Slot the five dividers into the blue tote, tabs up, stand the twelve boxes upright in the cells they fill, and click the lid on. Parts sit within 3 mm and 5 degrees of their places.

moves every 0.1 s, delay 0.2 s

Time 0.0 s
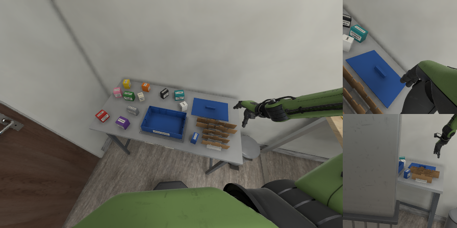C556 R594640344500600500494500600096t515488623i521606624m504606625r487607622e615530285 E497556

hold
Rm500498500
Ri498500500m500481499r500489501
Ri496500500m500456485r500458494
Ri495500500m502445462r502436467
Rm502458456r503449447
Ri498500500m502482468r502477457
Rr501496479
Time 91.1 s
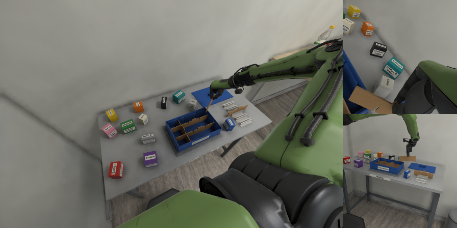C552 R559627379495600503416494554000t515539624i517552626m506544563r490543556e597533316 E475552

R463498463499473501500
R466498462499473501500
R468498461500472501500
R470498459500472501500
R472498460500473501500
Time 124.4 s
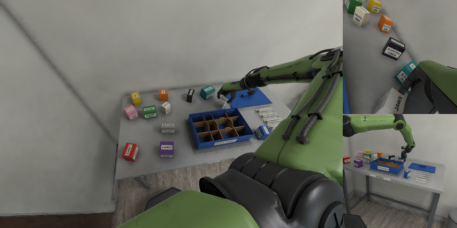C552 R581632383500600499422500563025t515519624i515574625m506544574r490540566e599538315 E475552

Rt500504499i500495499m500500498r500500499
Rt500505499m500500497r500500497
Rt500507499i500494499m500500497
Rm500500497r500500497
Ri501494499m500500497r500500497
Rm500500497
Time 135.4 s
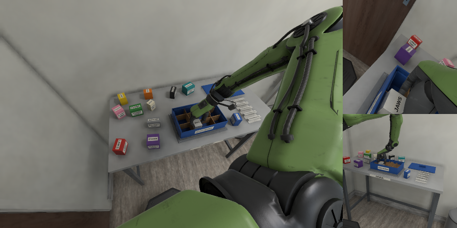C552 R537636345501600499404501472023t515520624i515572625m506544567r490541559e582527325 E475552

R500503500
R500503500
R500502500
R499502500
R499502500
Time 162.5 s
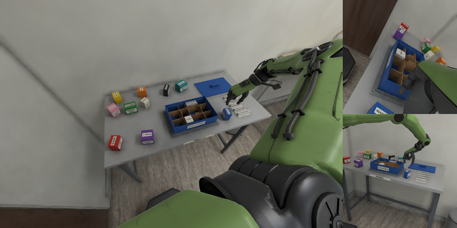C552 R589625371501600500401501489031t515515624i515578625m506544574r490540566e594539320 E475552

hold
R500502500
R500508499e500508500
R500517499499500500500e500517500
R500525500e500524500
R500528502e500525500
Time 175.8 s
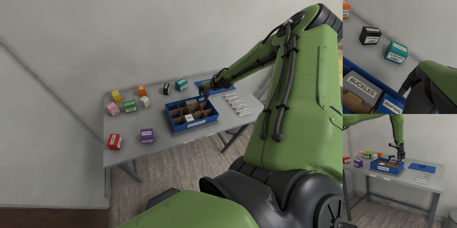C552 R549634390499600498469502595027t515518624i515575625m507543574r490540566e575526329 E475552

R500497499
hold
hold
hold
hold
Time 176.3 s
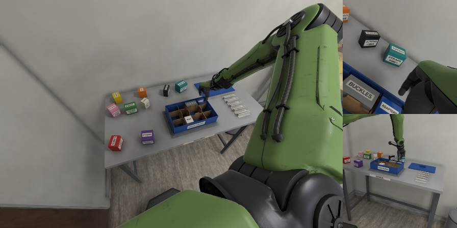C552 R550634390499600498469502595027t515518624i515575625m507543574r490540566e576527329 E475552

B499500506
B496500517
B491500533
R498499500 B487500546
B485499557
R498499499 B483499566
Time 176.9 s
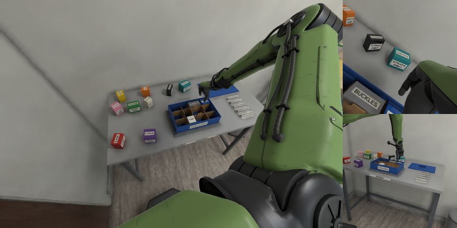C552 R549634390499600498469502595027t515518624i515575625m507543574r490540566e574526330 E475552

B481499573
B480499575
B480499576
B481499572
B483499567
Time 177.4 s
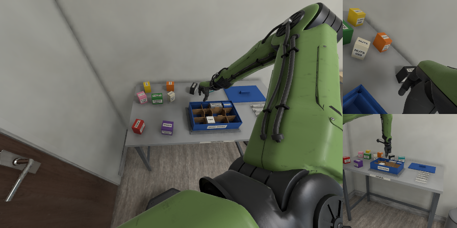C552 R549634390499600498469502595027t515518624i515575625m507543574r490540566e575526329 E475552

B486499557
B489499546
R501500500 B493500532
B496500517
R502500500
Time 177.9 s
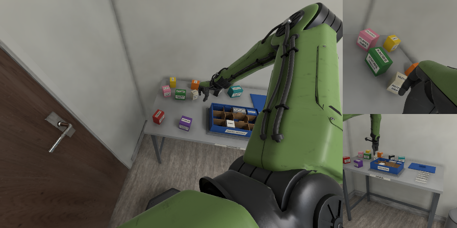C552 R549634390500600498469502595027t515518624i515575625m507543574r490540566e575526330 E475552

hold
hold
hold
R493499490499494499500t500498500i500502500 B500500500
R487498479499487499500t500490500i500510500
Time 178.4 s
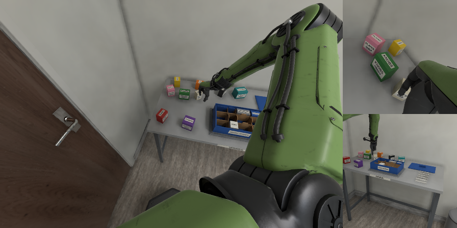C552 R549634390499600498469501595027t515518624i515575625m507543574r490540566e575527329 E475552

R480496467498480499500t500483500i500517500
R476494460498475500500
R473493456499472500500
R472493456500471501500
R472493456501471501500
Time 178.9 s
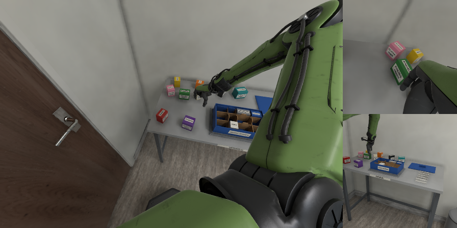C552 R541632376502600496442504581050t515502625i515592626m507543574r490540566e582524325 E475552

R474493458501472502500
R479494464501477502500
R484495472501483502500
R491497484501490501500
hold
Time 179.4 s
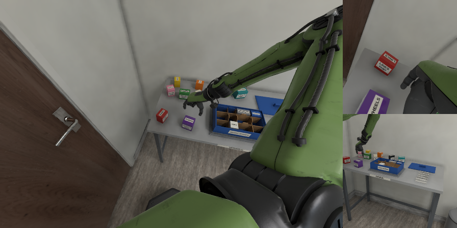C552 R530629358501600499413501549052t515501624i515592625m507543574r490540566e586523321 E475552

hold
hold
hold
hold
R500502500
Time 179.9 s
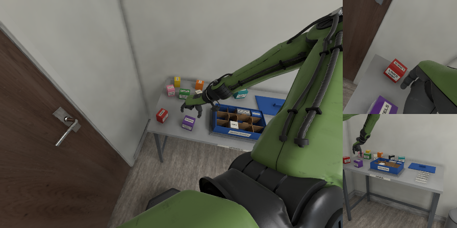C552 R528629354500600500409500541052t515501624i515592625m507543574r490540566e587523321 E475552

R500509500e500509500
R500517500e500517500
R499525500e500523500
R499528500e499524501
R499528500e500525501
R498523501e500523500
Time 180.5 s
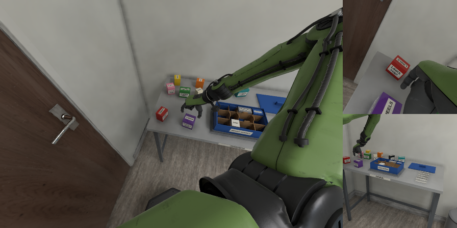C552 R528629354501600500409501541052t515501624i515592625m507543574r490540566e587525321 E475552

R498516501e501519499
R499507501500500501500
hold
hold
hold
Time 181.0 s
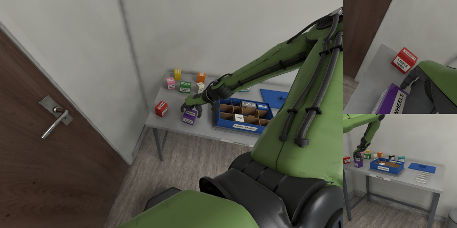C552 R528629354500600500409500541052t515501624i515592625m507543574r490540566e587523321 E475552

hold
Rt500505500i500495500
hold
Rt500505500
Rt500505500i500495500
Rt500505500i500495500
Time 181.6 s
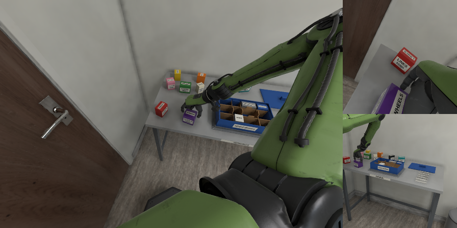C552 R528629354500600500409500541047t515504624i515589625m507543574r490540566e587523321 E475552

Ri500495500
Rt500504500i500495500
Rt500502500i500498500
Rt500505500i500495500m500500498r500500498
Rm500500497r500500497
Rt500506500i500494500m500500497
Rm500500497r500500497
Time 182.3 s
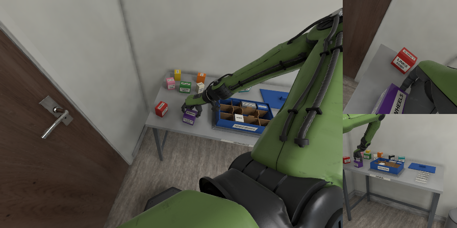C552 R528629354500600500409500541039t515509624i515583625m507544572r490540564e587523321 E475552

Ri501494500m500500497r500500497
Rm500500497
Rm500500497r500501498
R499499500
R499496500e499495500
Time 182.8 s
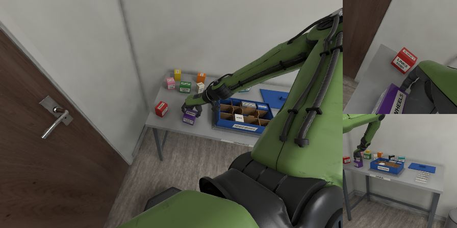C552 R528629354500600500409500541039t515509624i515583626m507544568r490540561e587523321 E475552

R500489500e499489500
R500482500e500482500
R500476499e501478499
R500471499e501476499
R501471499e500475499
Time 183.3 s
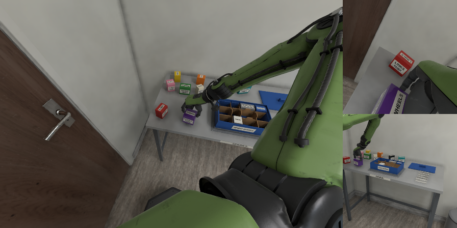C552 R528628354500600500409500541039t515509624i515583626m507544567r490541560e587523321 E475552

R501473499e500476500
R502474499e500476500
R502474499e500476500
R502474499e500476500
R501474498e500476500
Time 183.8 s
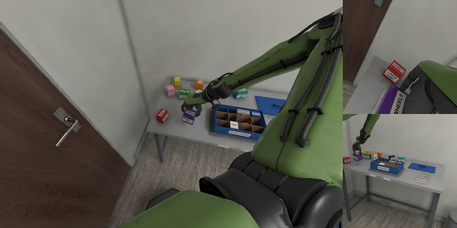C552 R527628354499600500409499541039t515509624i515583626m507544567r490541560e587524320 E475552

R501474498e500476500
R501474498e500476500
R502474499e500476500
R502476499t502506500r500500499e500477500
R502480499e499478501
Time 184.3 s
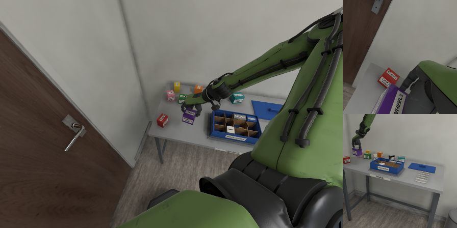C552 R527628354499600500409499541039t515509624i515583626m507544567r490541560e587524320 E475552

R501487498e499485501
R500495499
hold
Rt499506500
hold
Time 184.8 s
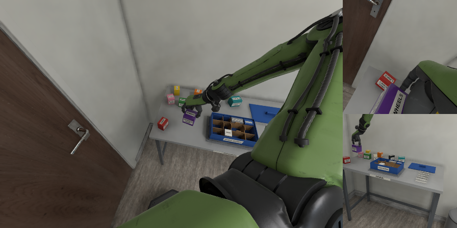C552 R528629354500600500409500541039t516509625i515583626m507544567r490541559e587523321 E475552

hold
R507503505500498500500
R517507510500495500500
R529513515499493500500
R537516516499492500500
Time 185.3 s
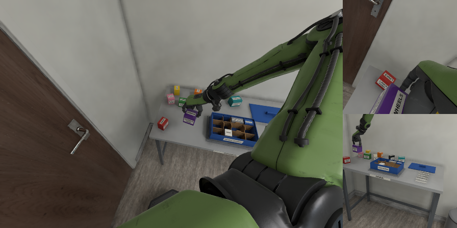C552 R531630356500600500408500539039t515509625i515583626m507544567r490541559e589525321 E475552

R543517515500492500500
R546516512501493500500
R549516509501494500500
R551515506500495500500
R552515502500496499500
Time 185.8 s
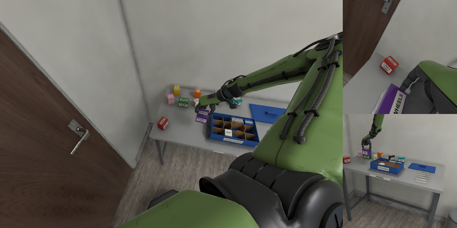C552 R550638362499600500404499527039t515509625i515583626m507544567r490541559e594533318 E475552

R551514499500497499500
R543512497500498499500
R532509496501498498500
R517505498
R506501499500500499500
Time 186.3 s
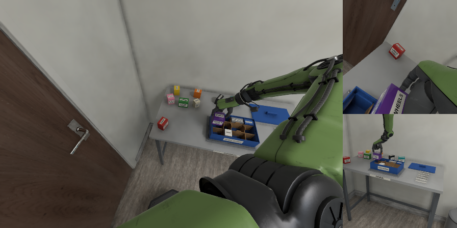C552 R575645362499600500402499521039t515509625i515583626m507544567r490541559e601542313 E475552

hold
hold
R499499501
R498498502499501499500
hold
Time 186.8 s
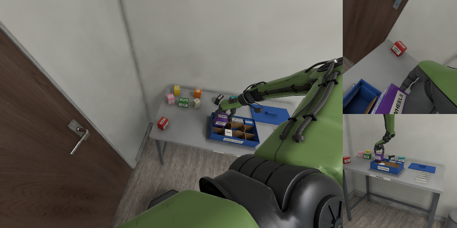C552 R578645362500600500402500521039t515509625i515583626m507544567r490541559e601543313 E475552

R499499501
hold
hold
hold
hold
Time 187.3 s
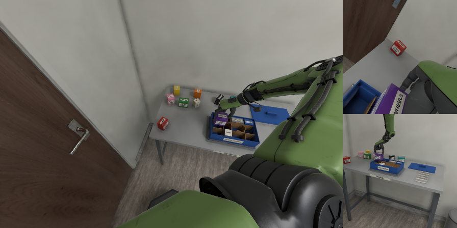C552 R578645362501600499402501522039t515509625i515583626m507544567r490541559e601543313 E475552

R499500500
R499501500
R500502500
R500502500
R500502500
R499502500e501503499
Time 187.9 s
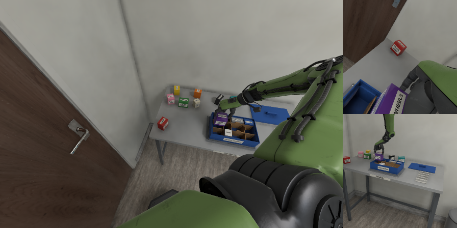C552 R578645362501600500402501522039t515509625i515583626m507544567r490541559e601543313 E475552

R499503500e501505499
R500503500e501505499
R500503501e501504499
R500504500e501505499
R500504500e501505499
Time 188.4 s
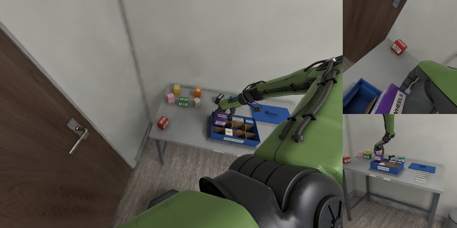C552 R578645363501600500402501522039t515509625i515583626m507544567r490541559e601543313 E475552

R500504500e501505499
R500505500e501506499
R499505500e501506499
R499505500e501506499
R499505500e501505499
